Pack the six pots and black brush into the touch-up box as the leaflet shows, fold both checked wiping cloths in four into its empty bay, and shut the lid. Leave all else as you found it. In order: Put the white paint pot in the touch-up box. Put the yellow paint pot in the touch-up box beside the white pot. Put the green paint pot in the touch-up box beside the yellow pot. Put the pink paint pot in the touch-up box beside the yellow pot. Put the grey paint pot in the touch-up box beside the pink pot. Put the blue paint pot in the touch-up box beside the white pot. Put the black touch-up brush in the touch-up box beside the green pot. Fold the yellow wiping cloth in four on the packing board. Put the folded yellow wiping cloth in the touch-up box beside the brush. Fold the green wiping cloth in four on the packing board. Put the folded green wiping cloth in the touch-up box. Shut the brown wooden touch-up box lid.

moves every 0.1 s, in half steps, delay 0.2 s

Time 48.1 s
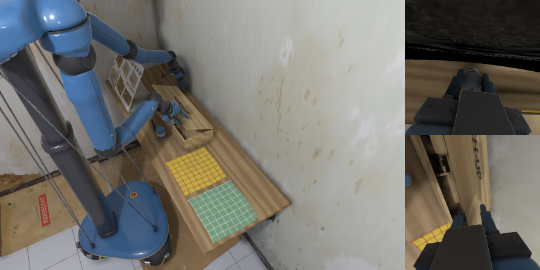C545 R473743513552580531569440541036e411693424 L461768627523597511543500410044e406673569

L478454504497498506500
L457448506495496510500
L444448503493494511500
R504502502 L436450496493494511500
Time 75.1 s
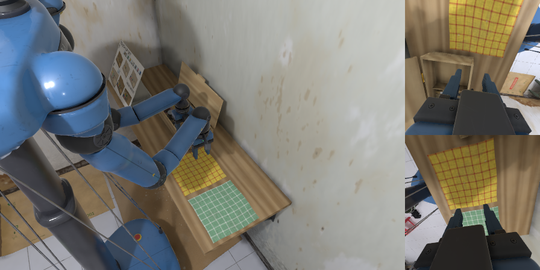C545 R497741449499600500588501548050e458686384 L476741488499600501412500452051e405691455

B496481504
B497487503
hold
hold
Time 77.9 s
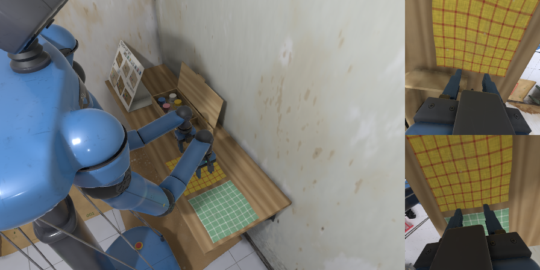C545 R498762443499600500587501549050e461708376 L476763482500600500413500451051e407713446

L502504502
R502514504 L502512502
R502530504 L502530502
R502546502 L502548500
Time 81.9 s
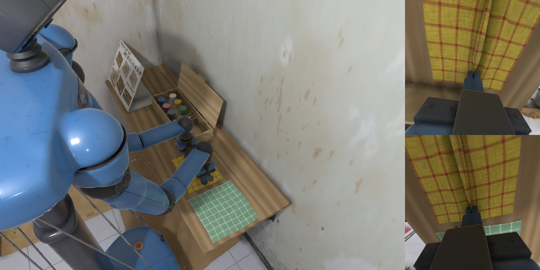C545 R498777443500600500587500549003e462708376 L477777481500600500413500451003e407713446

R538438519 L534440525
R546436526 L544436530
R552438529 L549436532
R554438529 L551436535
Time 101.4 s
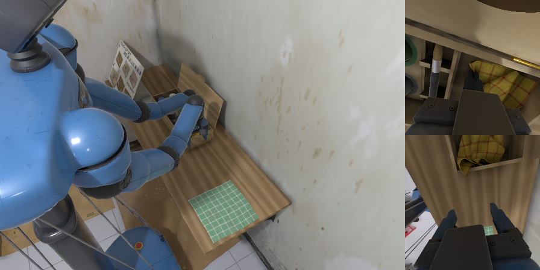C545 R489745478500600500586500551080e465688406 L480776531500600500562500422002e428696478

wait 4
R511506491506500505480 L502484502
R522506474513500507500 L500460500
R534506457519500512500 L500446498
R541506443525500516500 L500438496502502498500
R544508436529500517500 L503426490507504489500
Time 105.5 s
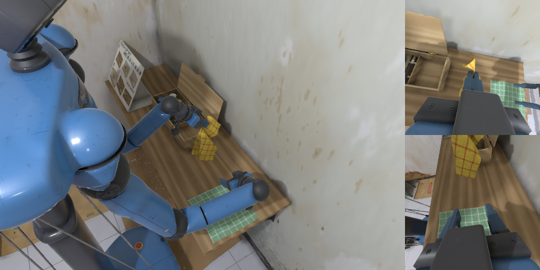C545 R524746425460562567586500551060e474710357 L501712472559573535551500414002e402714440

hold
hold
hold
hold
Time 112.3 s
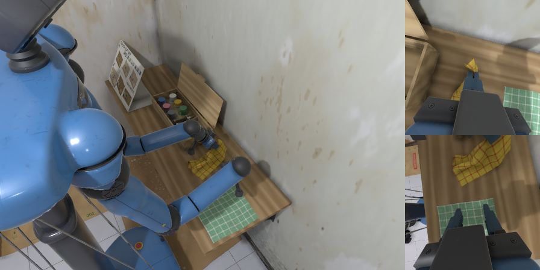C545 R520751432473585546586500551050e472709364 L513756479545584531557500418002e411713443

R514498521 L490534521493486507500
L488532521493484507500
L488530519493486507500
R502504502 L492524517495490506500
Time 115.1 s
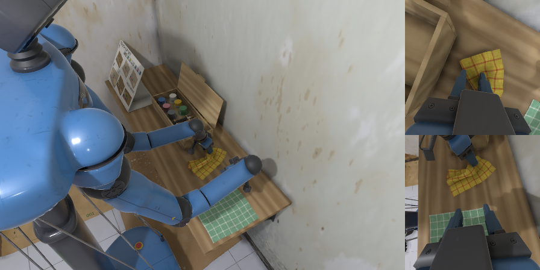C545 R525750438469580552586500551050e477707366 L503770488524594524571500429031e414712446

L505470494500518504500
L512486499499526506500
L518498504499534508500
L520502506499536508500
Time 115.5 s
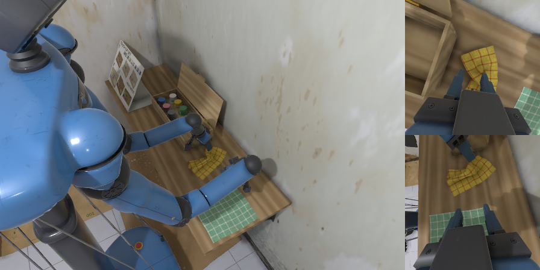C545 R524750438469580552586500551050e477707366 L502761485525594522563501423041e414712446

R500504504500500500490 L520504506499536508500
R489508509494496495500 L520504504497536506500
R477514514489490491500 L520504504497536506500
R464518519483484486500 L520504504499536508500
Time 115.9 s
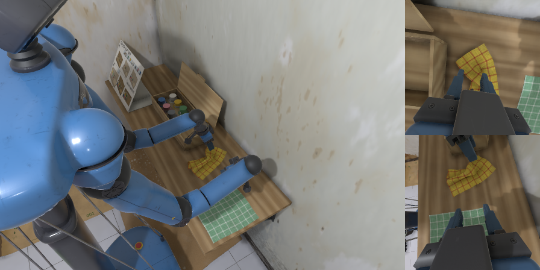C545 R524750439470580551586500551050e476707366 L506760486525596515539504408041e419710449

R456520524479482482500 L520504504499536508500
R454522526480480480500 L520502506499536506500
R452522526478478480500 L520502506499536506500
R452522526478478480500 L520504506499534508500
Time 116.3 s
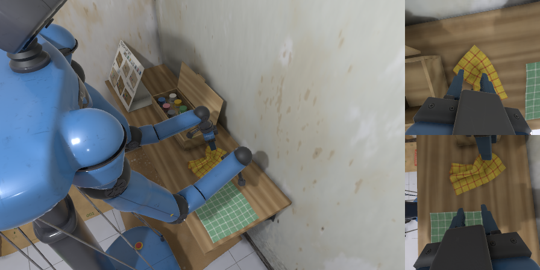C545 R515753443474589537579497562040e472707370 L510760486522597507512505401041e425707453

R453522528478480480500 L520504506499534508500
R456522526477480482500 L520504506499536506500
R458520524479482482500 L520504506499536506500
R464516521483486484500 L518504506499536508500
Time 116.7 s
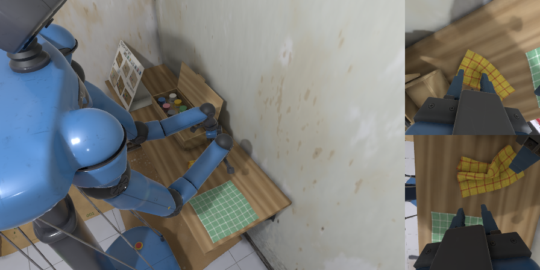C545 R504757448485597517567498574040e467706377 L514760486518598501484504401041e432703456

R475512516489488489500 L518502504499536508500
R489508509494494495500 L520502504499534506500
L520504506499532506500
R502504504 L516504505499528506500
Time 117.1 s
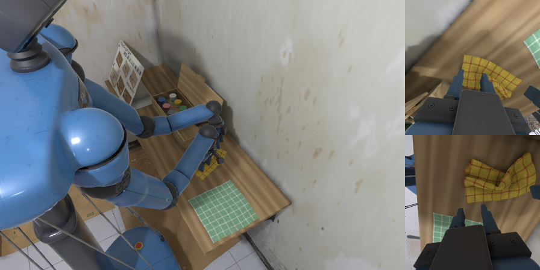C545 R497760451494600505559500581040e464705381 L518760487512599497457502410041e439698459

L512504505498520504500
hold
L504504504500502500500
hold
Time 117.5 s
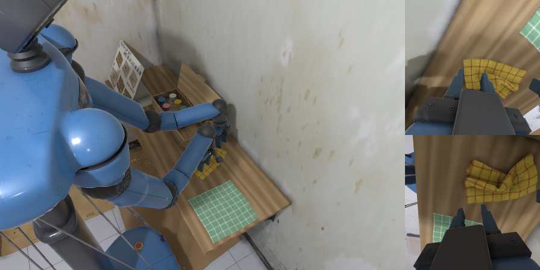C545 R497760451493600505559500581040e464705381 L521760487508599494441500419041e444694461

L502504502
R502508504498500500500 L502508502500498500500
R503526506498502498500 L506524501500492500500
R505546508498506498500 L510542499500484500500
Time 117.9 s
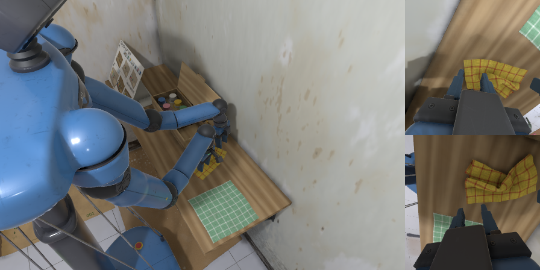C545 R497760451493600505559500581040e464705381 L521760487508599494441500419041e444694461

R505560508498510498500 L514556497500478500500
R505564508498510498500 L514566497500476500500
R505556508498508498500 L512560499500484500500
R505546508498506496500 L508548501500494500500
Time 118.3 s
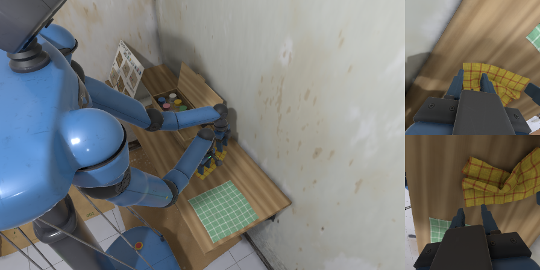C545 R498770452495600503563500578040e464704383 L522769486509600495452500412041e447691462

R503534506 L506536505
R502524504500502500460 L506526505500500498460
R502514504 L506516505
R502510504 L506516505
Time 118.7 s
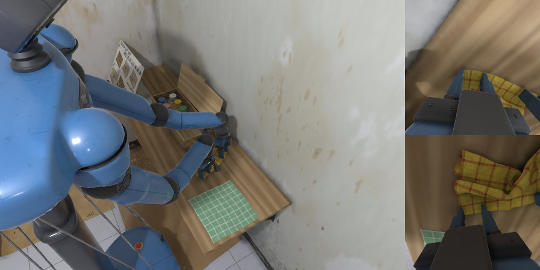C545 R498778453497600503566500575040e465703385 L523778486509600496457500410041e452686463

hold
hold
hold
hold
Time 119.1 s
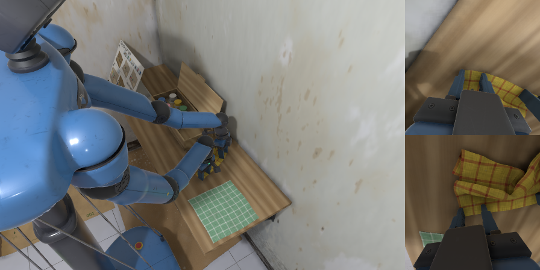C545 R498779452497600503566500575039e465703385 L523778485509599496457500410023e453685464

hold
hold
hold
hold
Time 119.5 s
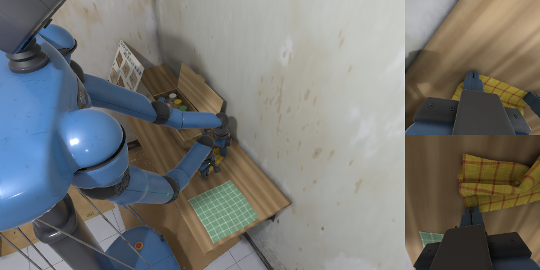C545 R498779452497600503566500575000e465703385 L524778485510599496457500410003e453685464

R502496502 L498502500500500502500
R504484502498500500540 L492492495498500502500
R507482509 L491490493493500505500
R509486513 L493492493489500509500
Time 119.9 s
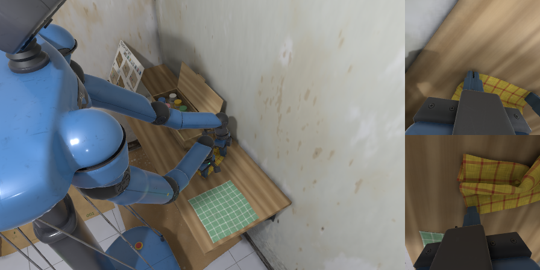C545 R498777452497600503566500575000e465704384 L523777485509600496457500410003e449689462

R511492515 L496496496489500509500
R511494517 L498500498489500509500
R509498513
hold
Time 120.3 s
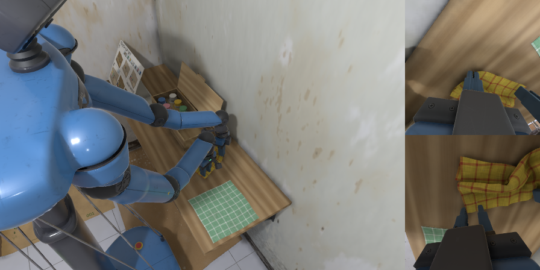C545 R500774454497600502566500575040e466702386 L521775483503599489458492410003e452686464

L504506502
hold
hold
hold
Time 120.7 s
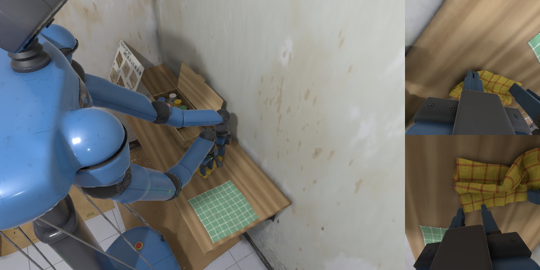C545 R501773455497600502566500575040e467702387 L521774482502599487458489410003e452685464

hold
hold
R501506506 L506508505
R501508506
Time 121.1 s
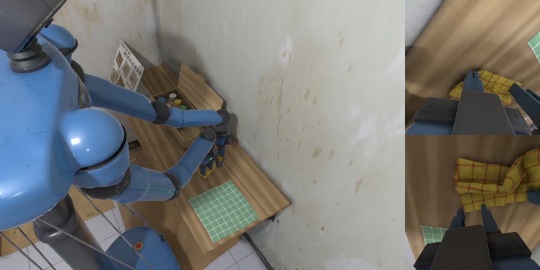C545 R501773455497600502566500575040e466702387 L521774482502599487458489410003e452685464

hold
hold
hold
R503518506498498500500
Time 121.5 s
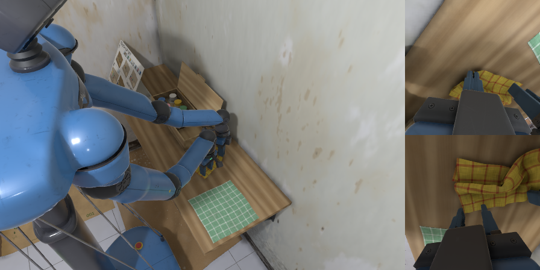C545 R501773455497600502566500575040e467702387 L521775482502599487458489410003e453685464

R505530508498496498500
R505530508
R504524504498500498460
R502516504
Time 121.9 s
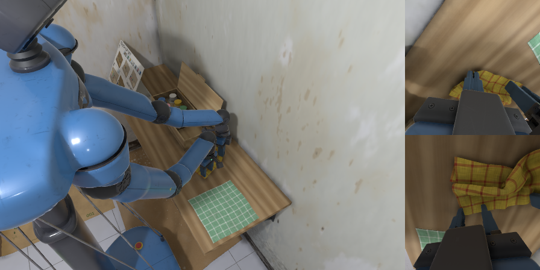C545 R501777456498600501565500576040e467700389 L521775482502599487458489410003e453685464

R502510504500500500500
hold
R502508504
hold
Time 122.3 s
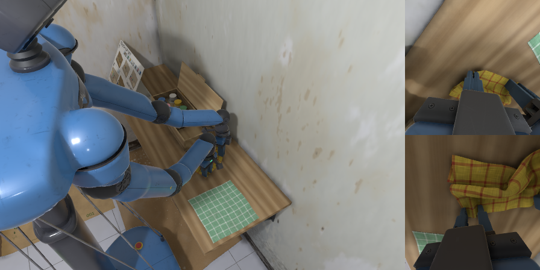C545 R501779456499600501565500576012e468700389 L521775482502599487458489410003e453685464

hold
hold
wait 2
R502488504505498494500 L503488506499506506500
R502468502511496489500 L499466506501510510500
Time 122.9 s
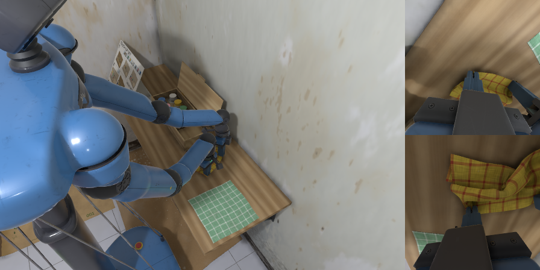C545 R501779456499600501565500576002e467700389 L521775482502599487458489410003e453685464

R500452500515494485500 L498454504503504506500
R502440498516490481500 L492452505506496503500
R506436497512480483500 L487446509504484496500
R512436499505472488500 L485442513505476490500
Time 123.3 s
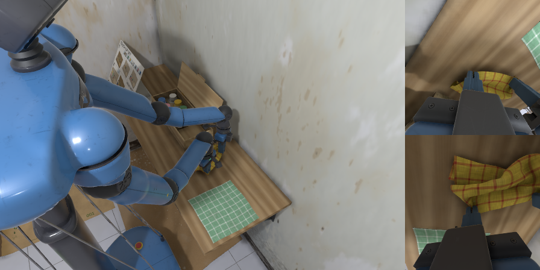C545 R501770455508599510561487578002e462707379 L520766483497599490455489411003e449689462

R518436500501468488500 L483444515505472488500
R518436500499466488500 L483444515505470488500
R520438502499466488500 L485444515503468488500
R524440504499466490500 L485446513501468488500
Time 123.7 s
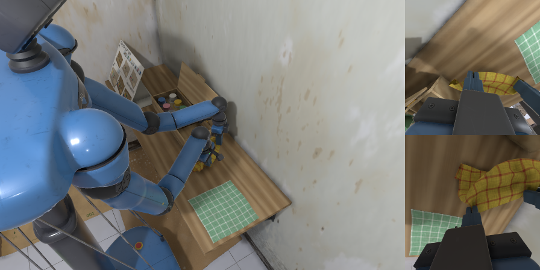C545 R504754454515597517541478588002e460708376 L516752485506600494471497404003e438699459

R526446506497464490500 L485450513499468490500
R527450508497464490500 L487450513497468490500
R527452512497466490500 L489450515497468490500
R529454515497466490500 L489454515499470490500
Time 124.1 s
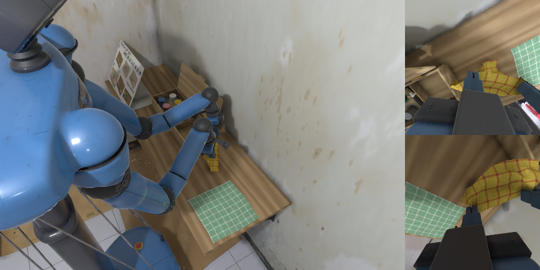C545 R509741454518596521514477596002e463707378 L512739487516599498495499400003e433702458

R531458515497466490500 L491460513499470492500
R531460517495464492500 L493468511497468494500
R530466519493464491500 L495474510495468493500
R532470521493466491500 L495476510494468495500
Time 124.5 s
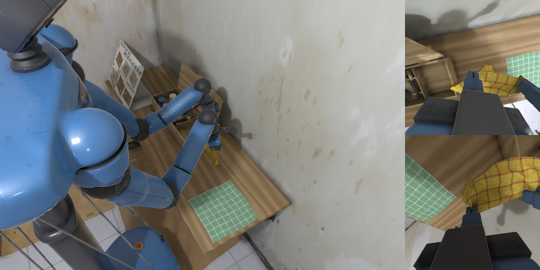C545 R515730456520595523486479597002e467704383 L510728489524597502519497402003e430703458

R532472523491468493500 L495478510494470495500
R530474525491468493500 L495478510496472496500
R526480520495474493500 L495484508496476496500
R519486514496482496500 L497490506496484498500
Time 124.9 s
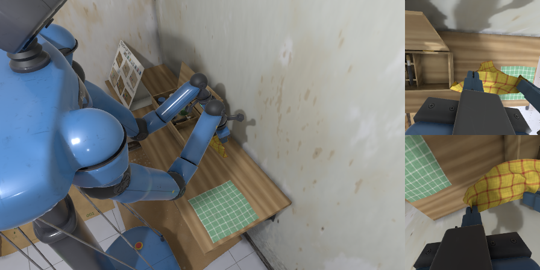C545 R522722460519596523460487591002e473698389 L508722490527596504542492409003e430704458

R509494507496490498500 L500498504498492498500
L502502504
R502504504
hold
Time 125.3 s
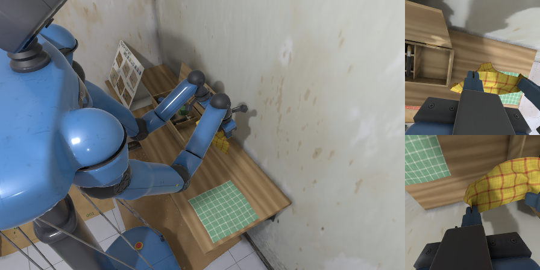C545 R525719462519596522449490585002e475696391 L508719491529596506551490414003e429704458

hold
hold
hold
hold
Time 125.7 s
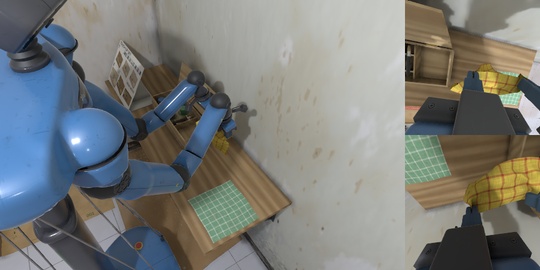C545 R525719462519596522449490586002e475696391 L508719491529596506551490414003e429704458

hold
hold
hold
hold
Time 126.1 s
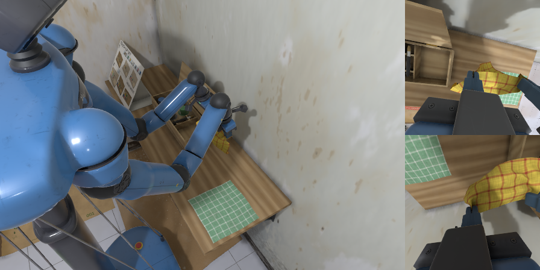C545 R525719462519596522449490586002e475696391 L508719491529596506550490414003e429704458

hold
hold
hold
hold
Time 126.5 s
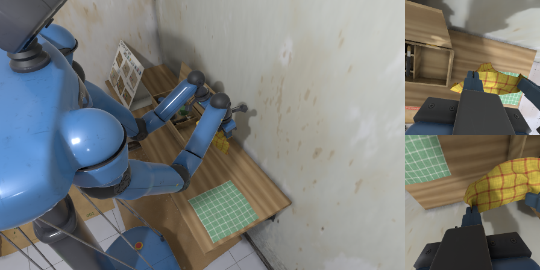C545 R525719462519596522449490586002e475696391 L508719491529596506550490414003e429704458

R503512484 L504512482
R505522462 L504522460
R505528448 L505526448
R505528440 L505528440
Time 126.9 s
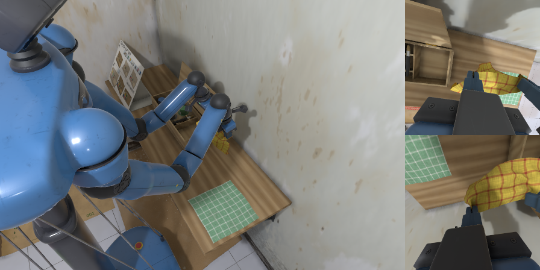C545 R525720459519596522449491586002e474699388 L508721488529596505550490414003e428705456

R505528438 L505530438
R505530440 L503530440
R505532442 L503530442
R505530446 L505532446
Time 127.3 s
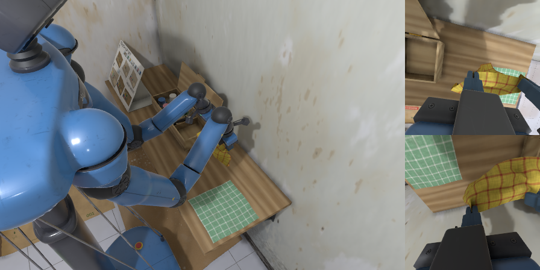C545 R526726445519596522449490586002e470705377 L509726474529596506550490414003e424708449

R500532460498500502500 L500534458498498502500
R494536475495500506500 L494538475498496504500
R490538495495498508500 L488542497497496506500
R487540513495498508500 L485544511495496506500
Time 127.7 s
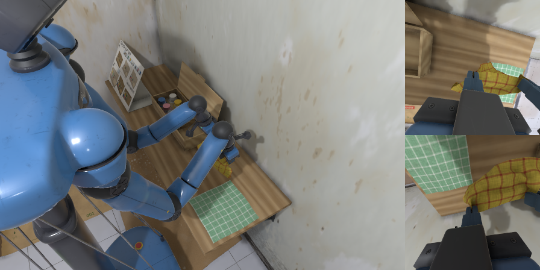C545 R526732434518596522449490586002e467709370 L509733463528596506552490415003e421710445

R484538521495498508500 L484542521495494506500
R484534525495498508500 L484542525495492506500
R483532529497496506500 L484542527495490506500
R485530533499494506500 L481540528495490506500
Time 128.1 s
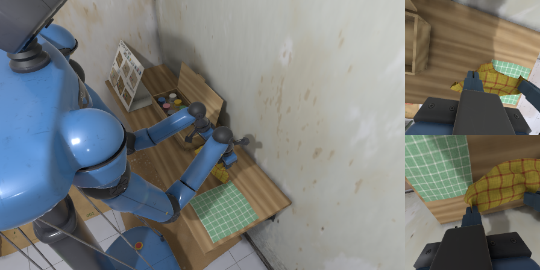C545 R523740436512598518449490585002e467708371 L505741465524597504555490417003e418711445

R485530535501494508500 L481540532497488506500
R483530537501494508500 L481542532498488504500
R483532537499494508500 L481542532496488504500
R485530537499494506500 L483540533495488506500
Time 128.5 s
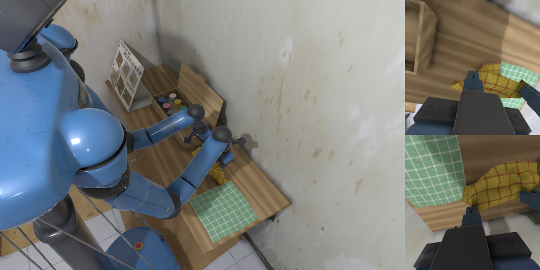C545 R519746442506598518446488583002e468707374 L501750471519598503563490423003e416711446

R485530535499494506500 L483540533495488506500
R487530535501494506500 L483542529498488504500
R489530531501496506500 L486542527498490504500
R489530529501498506500 L488540523497492506500
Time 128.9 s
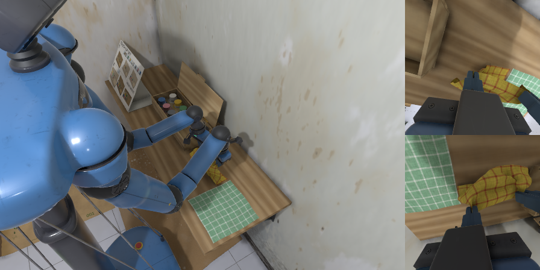C545 R515752450500598518443485581002e469705378 L497758477516599501570490429003e415711448

R491530529502496504500 L490538523498490504500
R494530528502496504500 L490538523498490504500
R492530527502496504500 L490538523498492504500
R493530530502496504500 L490538523500492504500
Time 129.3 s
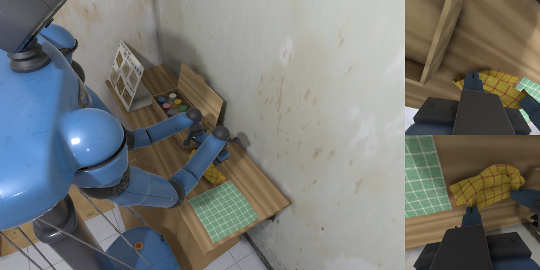C545 R512758456496598519442482579002e470703382 L494767482513599501575491434003e415711450

R494530528502498504500 L490538521500490504500
R494526524502498504500 L490536519498492504500
R497518516 L495524514
L499510506500498502500
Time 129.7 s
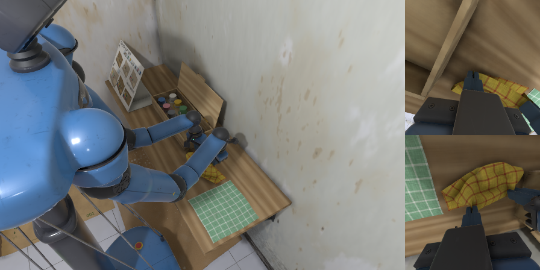C545 R510764461492598520441479578002e472700386 L491774486509600500579493440003e416710451

hold
hold
hold
hold
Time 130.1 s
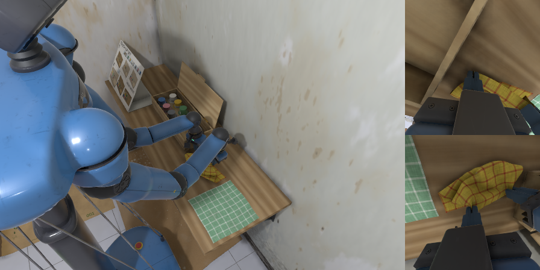C545 R510765462491598520440479577002e472700386 L491776487508600500580493441003e417710452

R501490492502500496500 L503492492502502496500
R498476480507502491500 L506478480505506490500
R496468472509504489500 L506472472507506489500
R497464468509504489500 L507470470507506489500
